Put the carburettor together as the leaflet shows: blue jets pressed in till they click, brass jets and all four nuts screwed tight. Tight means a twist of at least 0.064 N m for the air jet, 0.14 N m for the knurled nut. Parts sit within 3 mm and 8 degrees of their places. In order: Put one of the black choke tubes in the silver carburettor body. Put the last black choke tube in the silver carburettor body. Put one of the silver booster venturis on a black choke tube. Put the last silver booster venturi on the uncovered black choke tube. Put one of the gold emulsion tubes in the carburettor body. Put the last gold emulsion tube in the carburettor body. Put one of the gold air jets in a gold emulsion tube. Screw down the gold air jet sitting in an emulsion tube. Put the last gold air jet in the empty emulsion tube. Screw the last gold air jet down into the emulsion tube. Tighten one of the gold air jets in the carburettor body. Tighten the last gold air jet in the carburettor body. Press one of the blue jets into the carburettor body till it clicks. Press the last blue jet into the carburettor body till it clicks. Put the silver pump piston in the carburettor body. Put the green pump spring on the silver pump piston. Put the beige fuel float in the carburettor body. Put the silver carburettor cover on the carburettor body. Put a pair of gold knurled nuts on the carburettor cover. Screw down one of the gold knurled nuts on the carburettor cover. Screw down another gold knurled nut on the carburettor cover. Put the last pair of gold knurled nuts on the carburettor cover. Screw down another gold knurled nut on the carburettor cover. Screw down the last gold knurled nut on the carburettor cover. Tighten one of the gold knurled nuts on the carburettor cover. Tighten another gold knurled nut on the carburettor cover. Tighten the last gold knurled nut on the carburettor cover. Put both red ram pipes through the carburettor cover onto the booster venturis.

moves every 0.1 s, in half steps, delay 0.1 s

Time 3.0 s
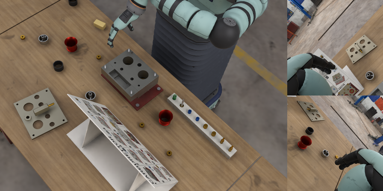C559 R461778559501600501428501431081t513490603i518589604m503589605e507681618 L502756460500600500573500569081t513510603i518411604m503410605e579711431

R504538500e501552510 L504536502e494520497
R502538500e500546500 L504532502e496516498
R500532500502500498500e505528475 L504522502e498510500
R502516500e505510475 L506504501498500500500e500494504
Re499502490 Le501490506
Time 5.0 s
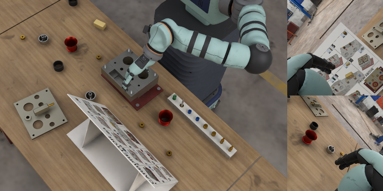C559 R461787558502600501428502431081t513490603i518589604m503589605e509690616 L517762417500600500574500567081t513510603i518411604m503410605e608723417

L534494418
L538494418
L536494418498500500500
L532494418
L527496429
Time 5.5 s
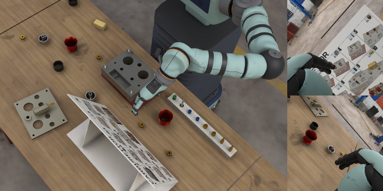C559 R461787558502600501428502431081t513490603i518589604m503589605e509690616 L526761394499600500575500566081t513510603i518411604m503410605e617726416

L524496441500502500500
L516496460
L510498477
L505498491
hold
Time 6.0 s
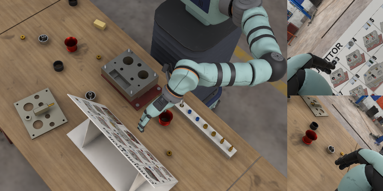C559 R461787558502600501428502431081t513490603i518589604m503589605e509690616 L529761384500600501576500565081t513510603i518411604m503410605e619728416

hold
hold
hold
L502494504
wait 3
R495506507500506500500t500505501i500495501m500494500
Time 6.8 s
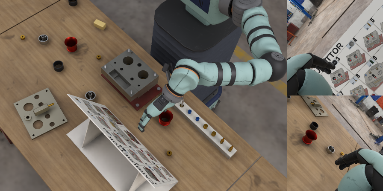C559 R461787558502600501428502431081t513490603i518589604m503589605e509690616 L529761384500600500576500565081t513510603i518411604m503410605e619728416

R485518512500512500500t500511501i500489501m500489500
R472534521498518502500t500506502i500496501m500496500
R461548530498526502500t500517502i500490501m500494500
R459558532500530502500t500503500i500498500
R461560530500530502500t500500499m500495500
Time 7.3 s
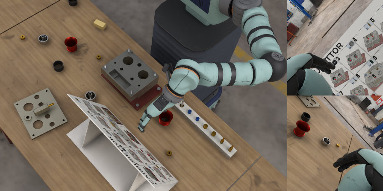C559 R454796563502600500417501444065t513502606i518579606m503581605e499704625 L529761384500600500576500565081t513510603i518411604m503410605e619728416

R463556528500530502500t500496498i500500499
R463552528500530502500t500503500i500497500m500497500
R466544526500526504500t501519500i500487500m500493499
R472536523500522502500t500502500i500499500m500499500
R482526516500518502500t500495499i500503499m500502500
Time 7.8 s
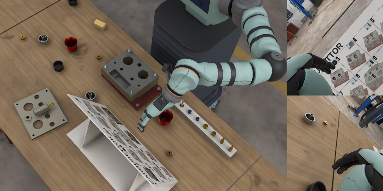C559 R444811571501600500406500467050t513510605i518571606m503574605e489716627 L529761384500600500576500565081t513510603i518411604m503410605e619728416

R489516509500510502500
R496506504
R502500502500502500500t500498500
hold
hold
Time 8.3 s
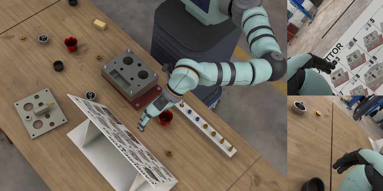C559 R442815572500600499403500474063t513501605i518577605m503577605e487718626 L529761384500600500576500565081t513510603i518411604m503410605e619728416

hold
hold
R502496502
R502494502
R502494502
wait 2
R500504500
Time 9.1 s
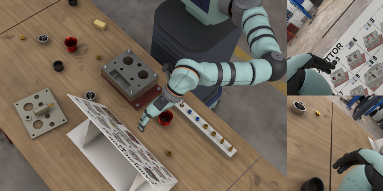C559 R442814573500600500403500474063t513501605i518577605m503577605e488718627 L529761384500600500576500565081t513510603i518411604m503410605e619728416

R498514500
R496530498
R496544498502500502500
R500544500
R502536500
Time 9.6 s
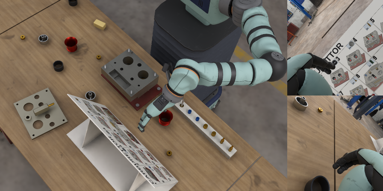C559 R441822572500600500403500474063t513501605i518577605m503577605e483725626 L529761384500600500576500565081t513510603i518411604m503410605e619728416

R502524500
R502512500
R502504502
hold
hold
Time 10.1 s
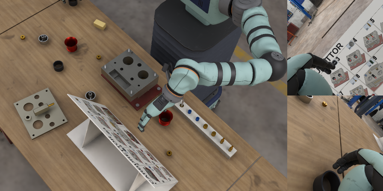C559 R440828572500600501403500474063t513501605i518577605m503577605e481729625 L529761384500600500576500565081t513510603i518411604m503410605e619728416

hold
Rt500504500i500493500m500495500
hold
Rt500504500i500493500m500495500
Rt500504500i500494500m500495500
Rt500504500i500494500m500495500
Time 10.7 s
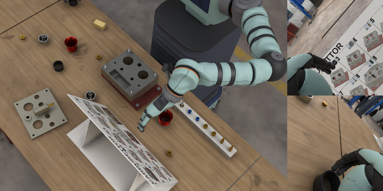C559 R440828572500600501403500474052t513506605i518569605m503572605e481729625 L529761384500600500576500565081t513510603i518411604m503410605e619728416

Rt500504500i500495500m500495500
Rt500504500i500495500m500495500
Rt500504500i500495500m500495500
Rt500504500m500495500
Rt500504500i500496500m500495500
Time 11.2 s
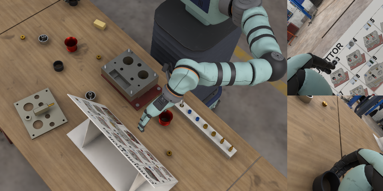C559 R440828572500600501403500474040t513511605i518562605m504564605e481729625 L529761384500600500576500565081t513510603i518411604m503410605e619728416

Rt500499500i500501500m500495500
Rt500499500m500495500
Rt500501500i500501500m499500500
Rt500508499i500496499m500500499
Rt501513498i500493499m500499499
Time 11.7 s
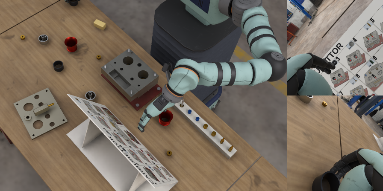C559 R440828572500600501403500474038t513511605i518562605m503561605e481729625 L529761384500600500576500565081t513510603i518411604m503410605e619728416

Rt500508499i500496499
Rt500507499i500495499m500497499
Rt500508499i499494499m500496499
Rt500509499
Rt500510499i499493499m501495499
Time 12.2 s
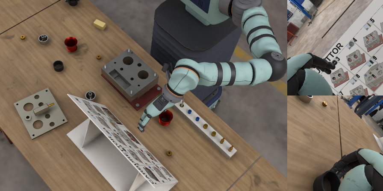C559 R440828572500600501403500474036t513513604i518561605m503561605e481729625 L529761384500600500576500565081t513510603i518411604m503410605e619728416

Ri500493499
Rt500511499
Rm500496499
hold
Rt501512498e502508504
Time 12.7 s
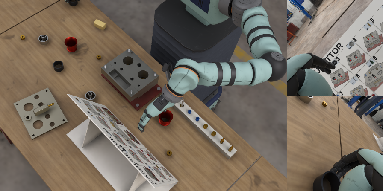C559 R440828572500600501403500474036t512512604i518560605m504561605e481729625 L529761384500600500576500565081t513510603i518411604m503410605e619728416

hold
Rt501513498i499493499e505514508
R502498500e507518511
Rm500495499e512524519
Rt501514498i500491498e519542532
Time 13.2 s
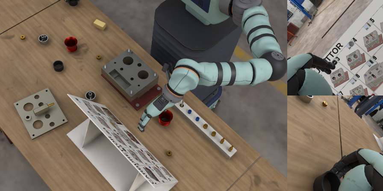C559 R441828572500600501403500474035t513513604i517561605m503561605e482732628 L529761384500600500576500565081t513510603i518411604m503410605e619728416

R500496502e529562547
Re536578553
R502492502e530564539
R502480502498498500500e518520518
R504460502
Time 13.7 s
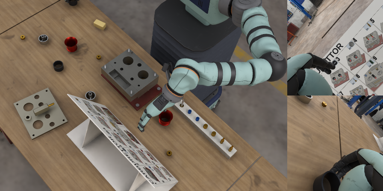C559 R440826572500600500404500474035t513513604i518560605m503561605e490745638 L529761384500600500576500565081t513510603i518411604m503410605e619728416

R506432497
R513418487500498500500
R525424473500496500500
R538436456500492500500
R548452441500490500500
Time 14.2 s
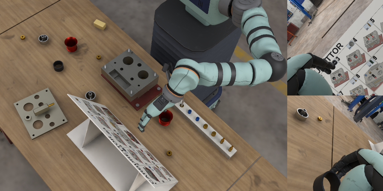C559 R445808566500600500405500470035t513513604i518560605m503561605e493741640 L529761384500600500576500565081t513510603i518411604m503410605e619728416

R552464434500488500500
R554466434500488500500e461456456
R554464436500490498500
R554466440500490498500
R556468440500488500500
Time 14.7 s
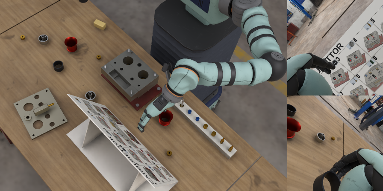C559 R459799548500600500408500461035t513513604i518560605m503561605e483729628 L529761384500600500576500565081t513510603i518411604m503410605e619728416

R556466436498488500500
R551466432498488500500e474446424
R549468433500488498500e478460424
R552474434500488498500e482464419
R554478434498488500500e487460415
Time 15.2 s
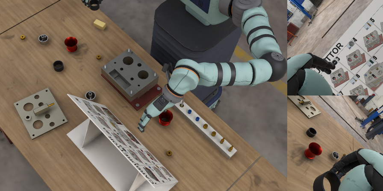C559 R473791530500600500413500451035t513513604i518560605m503561605e477716607 L529761384500600500576500565081t513510603i518411604m503410605e619728416

R554484434498488500500e492458406
R551490432500488500500e498464404
R551494430500486498500e500476407
R550496435498486498500e501488415
R548498441498488500500e479534434
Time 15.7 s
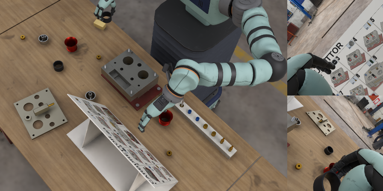C559 R487789511500600500419500441035t513513604i518560605m503561605e476707582 L529761384500600500576500565081t513510603i518411604m503410605e619728416

R538498456498492500500e458586462
R514498482498496498500e469572491
R498496500e488528505
R498496504
hold
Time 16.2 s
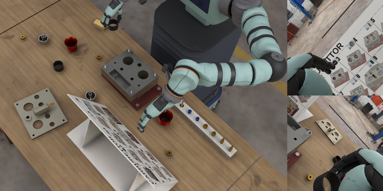C559 R491789504500600500422500438035t513513604i518560605m503561605e471719577 L529761384500600500576500565081t513510603i518411604m503410605e619728416

hold
hold
hold
hold
hold
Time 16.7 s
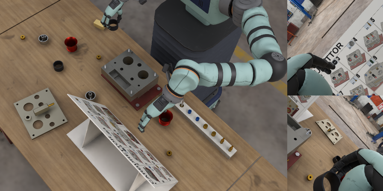C559 R491789504500600500422500438035t513513604i518560605m503561605e471719577 L529761384500600500576500565081t513510603i518411604m503410605e619728416

R500496504
R500498504
hold
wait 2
R498496504
R489492507500502500500
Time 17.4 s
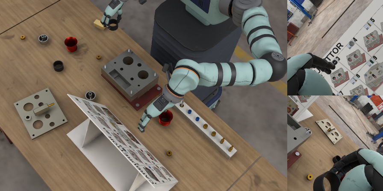C559 R491789505500600500422500438035t513513604i518560605m503561605e470719578 L529761384500600500576500565081t513510603i518411604m503410605e619728416

R470486517500504500500e505488530
R447478530500508500500e510480553
R426466544500512502500e516476573
R411458555500516502500e521478586
R408454566500520500500e525484590
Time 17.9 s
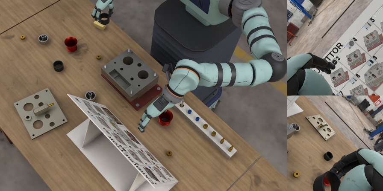C559 R477784512500600500418500443035t513513604i518560605m503561605e474714595 L529761384500600500576500565081t513510603i518411604m503410605e619728416

R413454573500522500500e527492586
R419458577500522502500e528504580
R429466576502520502500e523516570
R441476572502518500500e517530563
R453488567502516502500
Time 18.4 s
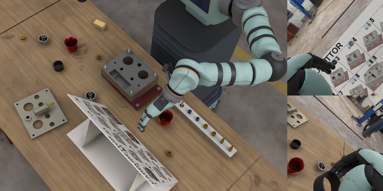C559 R456774532500600499408500460035t513513604i518560605m503561605e481718618 L529761384500600500576500565081t513510603i518411604m503410605e619728416

R466502556502510502500e504548542
R478514540e495558531
R490526521502500502500e488564517
R502534500502492502500e484546502
R511534489502488500500t502513498i499492498m501494498e487524493
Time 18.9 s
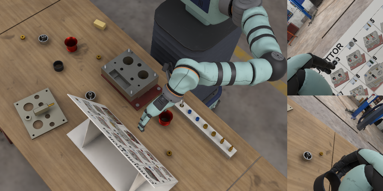C559 R449778543500600500407500464034t513513604i518560605m503561605e479734625 L529761384500600500576500565081t513510603i518411604m503410605e619728416

R513518487500490500500e491508491
R513510491500494500500e491512493
R510504495500496500500
hold
hold
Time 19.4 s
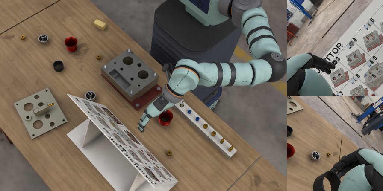C559 R451783539500600501409500458034t514513604i518560605m504560605e478736624 L529761384500600500576500565081t513510603i518411604m503410605e619728416

hold
R502496502
R500498500t499513498
R500500498e491516495
R500502496498504500500e487526491
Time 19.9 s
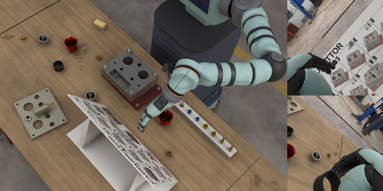C559 R451784539500600500409500458034t513513604i518560605m504560605e477737623 L529761384500600500576500565081t513510603i518411604m503410605e619728416

R499506488498506500500
R500512478500506500500
R502518462500506500500
R510522437
R525528407
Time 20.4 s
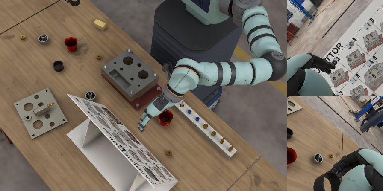C559 R451788529501600500407501462034t513513604i518560605m504560605e469751612 L529761384500600500576500565081t513510603i518411604m503410605e619728416

R546526377500494500500e451568360
R575518351500484502500e461548333
R604504336498476502500e479528315
R628492336498470500500e501506311
R647482348498464500500e521488317
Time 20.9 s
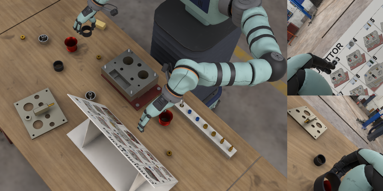C559 R472793489500600501415500448034t512513604i518560605m504560605e460761567 L529761384500600500576500565081t513510603i518411604m503410605e619728416

R657478369498462498500e539478333
R658476393498464498500e551474356
R648476418496466498500e558474383
R631480440496470496500e557480410
R609486461498476496500e549486433
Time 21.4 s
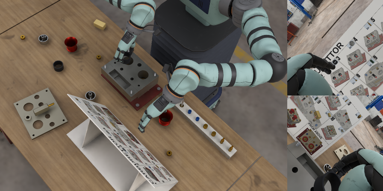C559 R512788460498600501436499424034t512513604i518560605m504560605e474752529 L530761384499600500576500565081t513510603i518411604m503410605e619728416

R578492478500482496500e538492456
R545494489498488496500e520500478
R518496498t502513498
hold
hold
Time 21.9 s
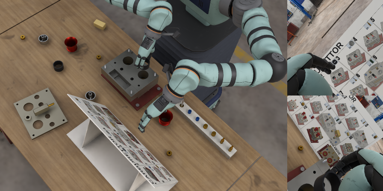C559 R523787456500600500443500418034t513513604i518560605m504560605e480751522 L529761384500600500576500565081t513510603i518411604m503410605e619728416

hold
R502504504
R500512504
R498524504
R498534504
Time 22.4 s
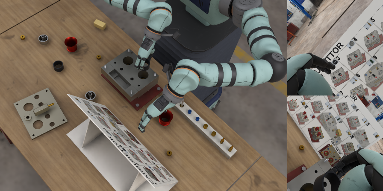C559 R523790456500600500443500418034t513513604i518560605m504560605e479753523 L530761384499600500576500565081t513510603i518411604m503410605e619728416

R500538504
R500536504500500500500
R500532504
R500526504t500513498m500496499
R500518502
